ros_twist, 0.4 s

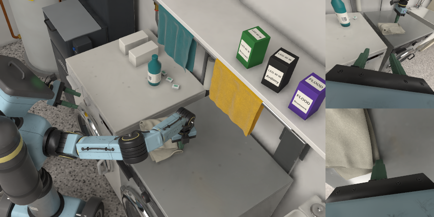R 222 -676 25, 0 0 -100, 49 -87 0, 0. L 270 -170 147, 17 -88 -45, -99 -15 -7, 58. Camera -727 -746 1422, 63 11 -77, 21 -98 3

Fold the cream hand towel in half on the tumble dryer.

right_twist: {linear: {x: -0.047, y: -0.039, z: -0.005}, angular: {x: 0.00, y: 0.00, z: 0.00}}
right_gripper: {position: 0.000}
left_twist: {linear: {x: 0.000, y: 0.000, z: 0.000}, angular: {x: 0.00, y: 0.00, z: 0.00}}
left_gripper: {position: 0.058}
